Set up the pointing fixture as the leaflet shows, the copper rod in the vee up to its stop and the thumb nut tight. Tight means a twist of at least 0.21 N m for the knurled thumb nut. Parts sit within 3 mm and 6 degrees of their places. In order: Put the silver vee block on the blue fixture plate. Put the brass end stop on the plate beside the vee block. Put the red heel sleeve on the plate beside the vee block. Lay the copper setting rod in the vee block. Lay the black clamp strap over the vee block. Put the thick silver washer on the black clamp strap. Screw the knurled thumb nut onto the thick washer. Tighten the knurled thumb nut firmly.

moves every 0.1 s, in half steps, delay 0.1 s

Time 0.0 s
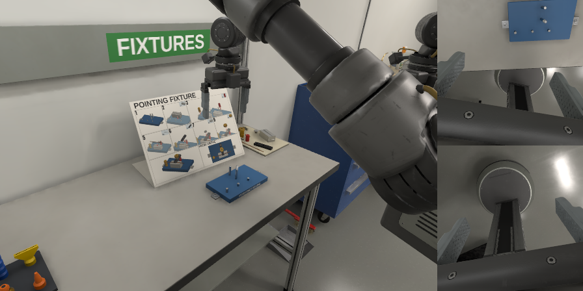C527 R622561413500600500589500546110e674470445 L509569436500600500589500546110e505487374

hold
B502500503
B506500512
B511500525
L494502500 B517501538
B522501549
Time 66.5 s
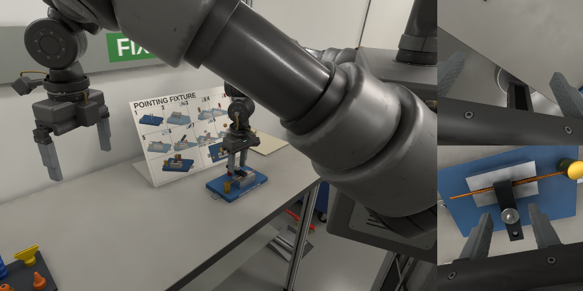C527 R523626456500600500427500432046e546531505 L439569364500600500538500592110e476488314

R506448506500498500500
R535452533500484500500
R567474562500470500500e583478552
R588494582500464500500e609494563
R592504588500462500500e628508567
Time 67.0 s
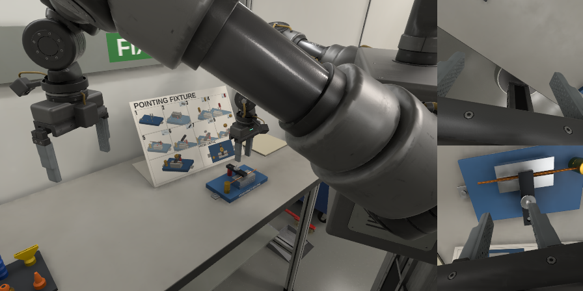C527 R530617463500600500435500424046e556524512 L439569364500600500538500592110e476488314

R592508588500460500500e639518559
R590508586500460500500e647522547
R592508586500460498500e657526536
R588506586500460500500e656528518
R578508596502456500500
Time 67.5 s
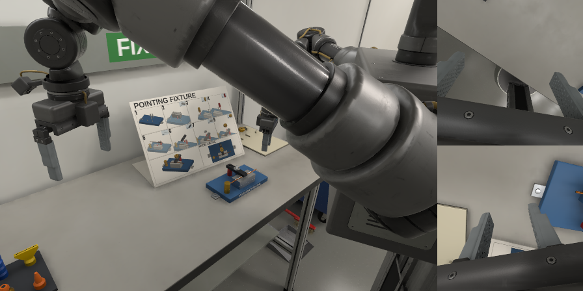C527 R554619486500600500466499406046e595529526 L439569364500600500538500592110e476488314

R558510605502454500500
R527510613502452498500
R495508618502452500500
R463508617502454500500
R441508613502456500500e446486507
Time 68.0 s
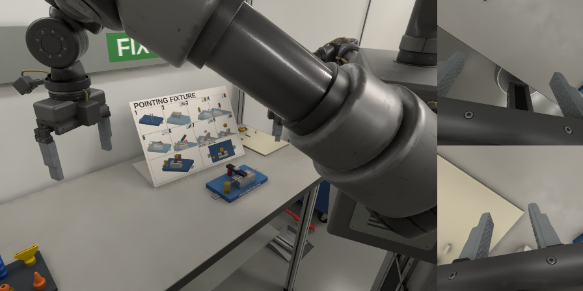C527 R566621515500600499508499400046e623536525 L439568364500600500538500592110e476488314

R431508610502458500500e424476508
R427506610502460500500e412480506
R426504608502460500500e400486500
R426506606502460502500
R430508602502462502500
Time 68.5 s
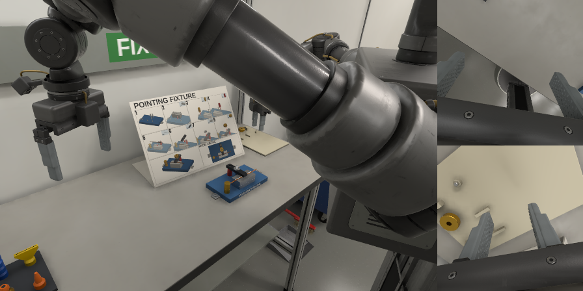C527 R551624544501600499545498411046e603532527 L439569364500600500538500592110e476488314

R436512593502464502500
R451516565504474500500
R467518537504484500500
R480512516
R492504504502498502500
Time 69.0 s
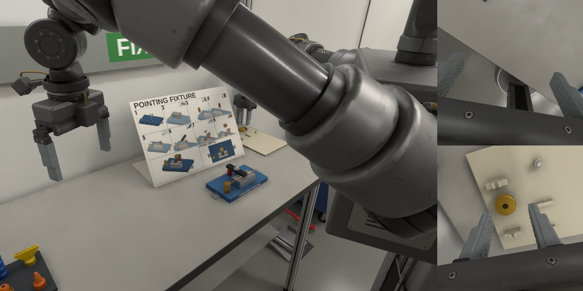C527 R538628564501600499567499425046e578536523 L439569365500600500538500592110e476488314

hold
hold
hold
hold
hold
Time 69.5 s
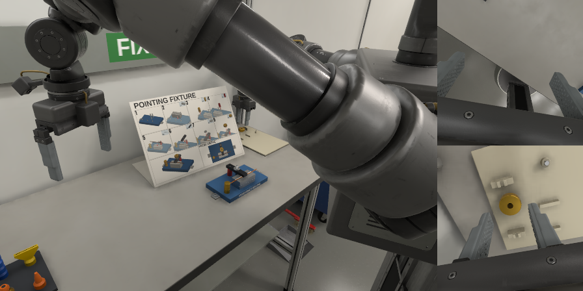C527 R537628565500600500567500426046e577536522 L439569364500600500538500592110e476488314

hold
hold
R500520498
R500540498
R500544500
R500534502
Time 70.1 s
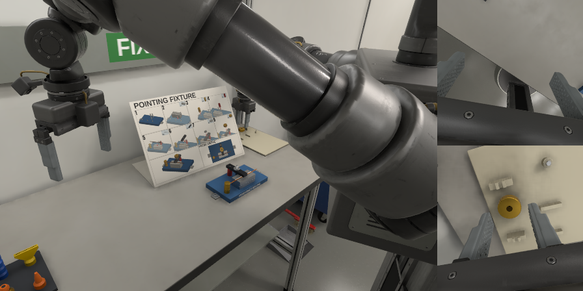C527 R537632565500600500567500426046e576539522 L439569364500600500538500592110e476488314

R500520500
hold
hold
hold
R500500500
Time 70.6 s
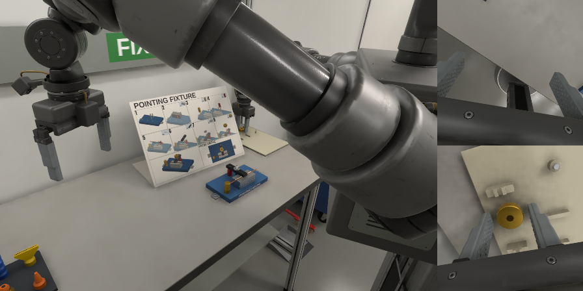C527 R537637565500600500567500426046e575542522 L439569364500600500538500592110e476488314

hold
R502500500
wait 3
R500500500500500500460
R500500500500500500460
R500500500500500500460
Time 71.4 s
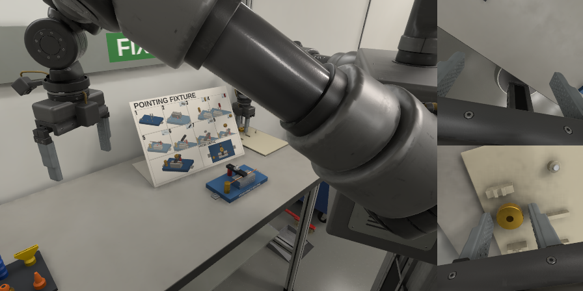C527 R537637565500600500567500426045e575542522 L439569364500600500538500592110e476488314

R500500500500500500461
hold
hold
R500484500
R500456500
R515442478500492500500
